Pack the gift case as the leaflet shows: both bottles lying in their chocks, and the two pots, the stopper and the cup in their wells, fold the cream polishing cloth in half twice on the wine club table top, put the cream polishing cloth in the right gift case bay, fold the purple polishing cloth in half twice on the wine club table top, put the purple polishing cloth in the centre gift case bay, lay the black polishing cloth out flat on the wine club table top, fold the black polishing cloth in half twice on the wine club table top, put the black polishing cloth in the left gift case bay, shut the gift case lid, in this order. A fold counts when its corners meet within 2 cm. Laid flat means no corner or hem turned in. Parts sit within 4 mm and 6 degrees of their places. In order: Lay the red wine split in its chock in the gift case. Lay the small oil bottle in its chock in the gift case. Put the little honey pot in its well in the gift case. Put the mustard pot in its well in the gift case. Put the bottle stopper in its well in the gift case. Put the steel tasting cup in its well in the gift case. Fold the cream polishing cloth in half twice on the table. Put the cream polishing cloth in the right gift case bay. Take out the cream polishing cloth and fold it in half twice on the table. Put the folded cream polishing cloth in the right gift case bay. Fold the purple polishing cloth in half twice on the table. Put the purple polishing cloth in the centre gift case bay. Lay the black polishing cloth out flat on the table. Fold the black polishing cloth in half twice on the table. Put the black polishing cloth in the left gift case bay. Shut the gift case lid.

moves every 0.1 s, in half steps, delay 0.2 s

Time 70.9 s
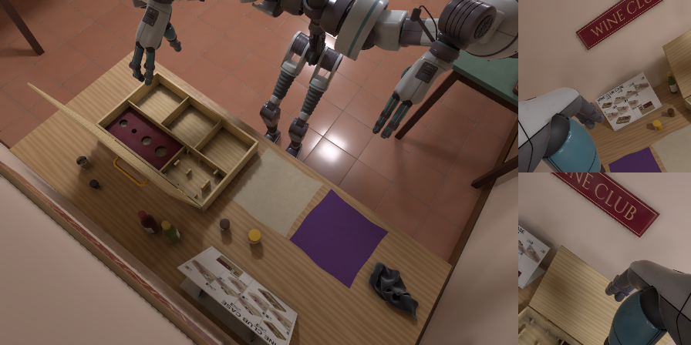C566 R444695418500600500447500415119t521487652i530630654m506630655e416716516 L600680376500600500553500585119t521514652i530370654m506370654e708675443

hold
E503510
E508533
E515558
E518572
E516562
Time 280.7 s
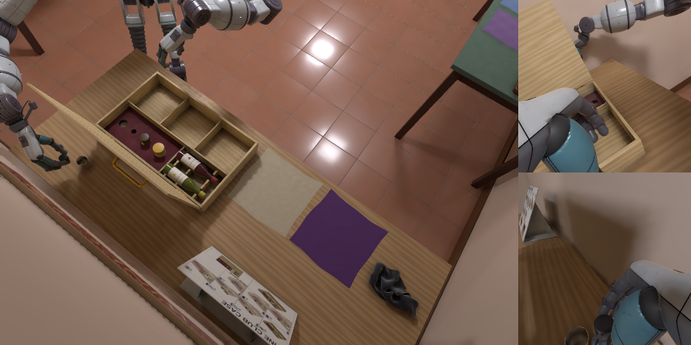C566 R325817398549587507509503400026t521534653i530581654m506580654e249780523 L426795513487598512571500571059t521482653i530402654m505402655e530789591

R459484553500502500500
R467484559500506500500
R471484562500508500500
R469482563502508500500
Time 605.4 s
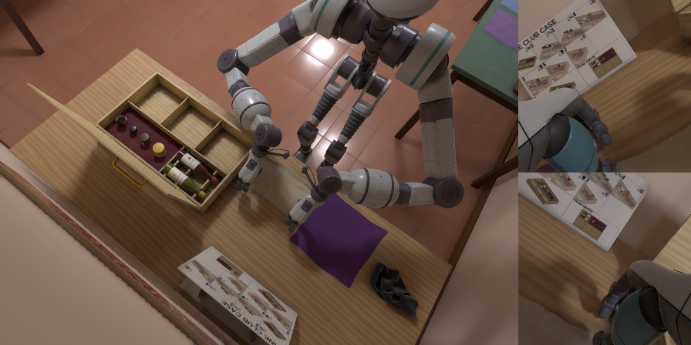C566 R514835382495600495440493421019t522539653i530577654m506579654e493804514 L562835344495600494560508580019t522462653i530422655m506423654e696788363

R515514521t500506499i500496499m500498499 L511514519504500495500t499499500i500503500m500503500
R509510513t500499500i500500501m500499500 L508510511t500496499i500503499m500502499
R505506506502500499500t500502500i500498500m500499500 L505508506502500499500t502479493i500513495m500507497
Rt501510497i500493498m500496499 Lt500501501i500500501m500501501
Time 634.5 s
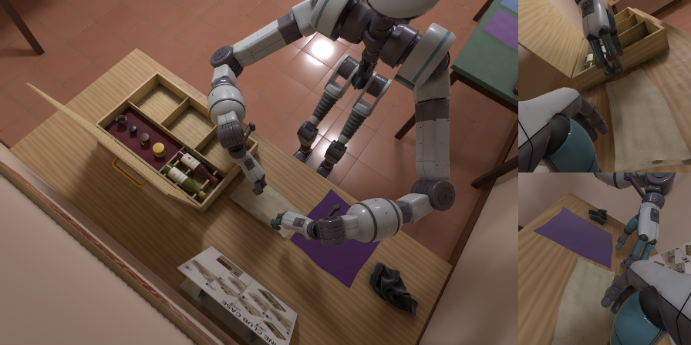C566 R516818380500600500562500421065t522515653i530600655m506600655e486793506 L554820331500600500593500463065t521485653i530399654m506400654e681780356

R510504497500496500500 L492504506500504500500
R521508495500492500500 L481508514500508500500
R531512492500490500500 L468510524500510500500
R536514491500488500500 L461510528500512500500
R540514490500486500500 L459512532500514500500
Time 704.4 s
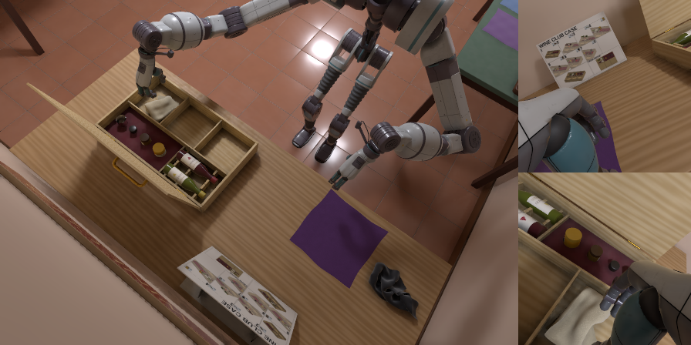C566 R412805480519595525443532424050t521523653i530593655m506593655e490786559 L603807383489599508560500580050t521477653i530407655m506407654e732791421

R510476517505500496500
R513478518505500496500
R514478519504500495500
R517484523
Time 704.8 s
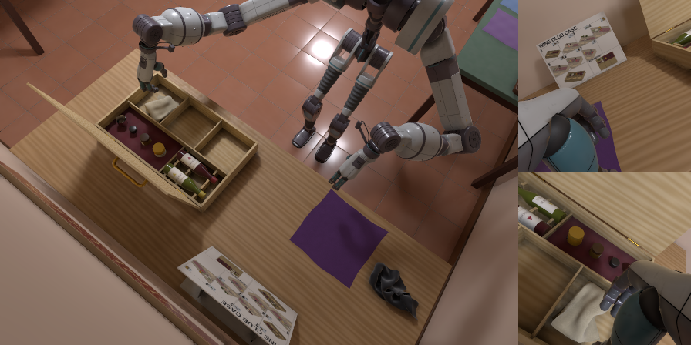C566 R415800484521593528444536425050t521523653i530593655m506593655e489784561 L603807383489599508560500580050t521477653i530407655m506407654e732791421

R516486525502500499500
R519492526
R519494526
R521496525
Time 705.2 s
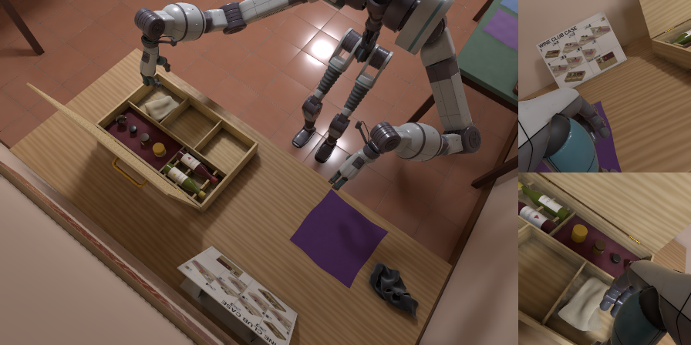C566 R418797489522593530444537426050t521523653i530593655m506593655e489785564 L603807383489599508560500580050t521477653i530407655m506407654e732791421

R520496527e500500540
R520498527e493490555
R519498529e492482563
R520500527e493482562
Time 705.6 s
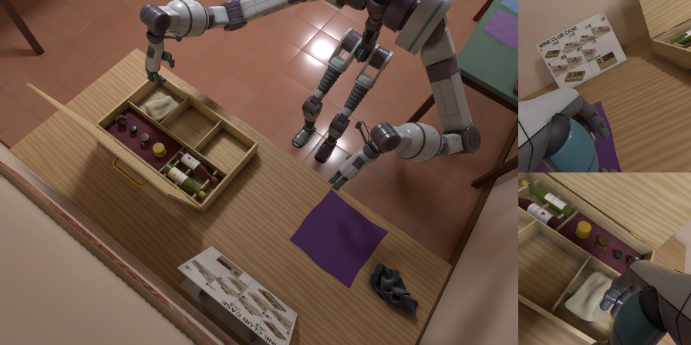C566 R422796494522593530444537426050t521523653i530593655m506593655e490787571 L603807383489599508560500580050t521477653i530407655m506407654e732791421

R519500526e495478561
R517502520e497482550 L500502500
R512502513e496486535
Re497492517
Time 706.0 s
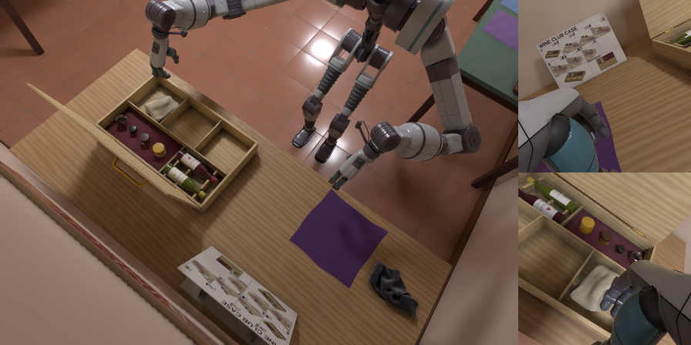C566 R426796499522593530444538426050t521523653i530593655m506593655e488783584 L603807383489599508560500580050t521477653i530407655m506407654e732791421

hold
hold
hold
hold
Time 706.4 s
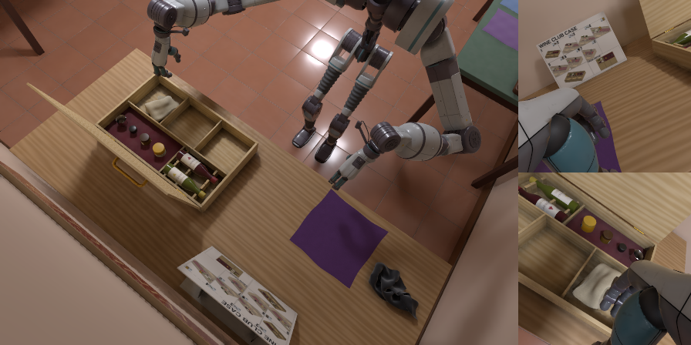C566 R427796500523593530444538426050t521523653i530593655m506593655e488781588 L603807383489599508560500580050t521477653i530407655m506407654e732791421

hold
R494504495498492501500
R487506489496482501500
R483510483494474502500
R479510481494468502500
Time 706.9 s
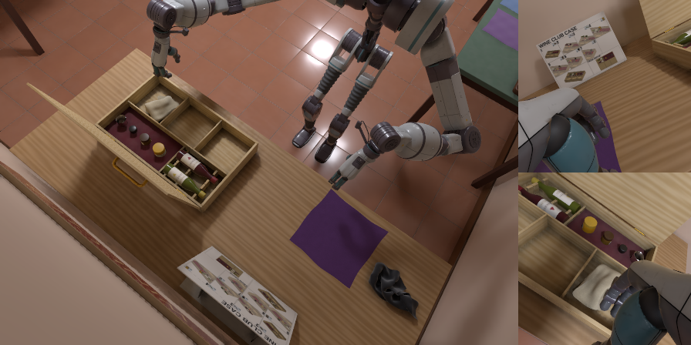C566 R427796500521593530447537424050t521523653i530593655m506593655e488781588 L603807383489599508560500580050t521477653i530407655m506407654e732791421

R477510479494466502500
R476510481492464503500
R477512479492464503500
R476512481492466503500
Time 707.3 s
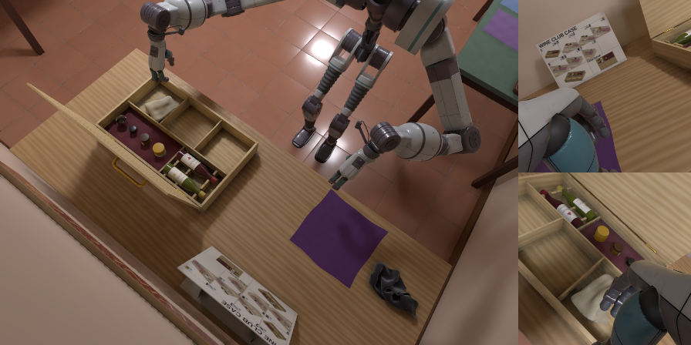C566 R422798496514594530465533412050t521523653i530593655m506593655e487780584 L603807383489599508560500580050t521477653i530407655m506407654e732791421

R476510478492466503500
R477512479492466503500
R480514480494464502500
R481514481494464502500
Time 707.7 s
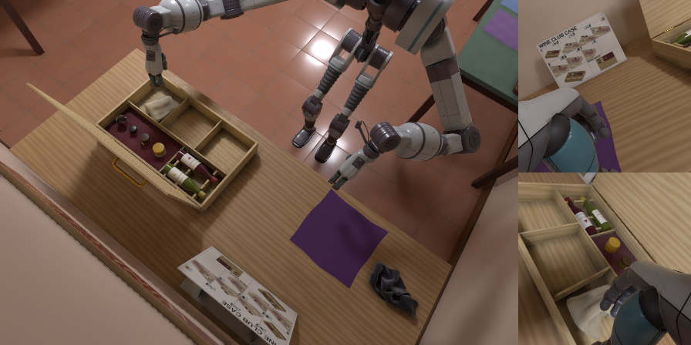C566 R417801491504596527488528405050t521523653i530593655m506593655e486779579 L603807383489599508560500580050t521477653i530407655m506407654e732791421

R482514479494466499500
R482514479494466499500
R483516480494464499500
R483516483496464501500
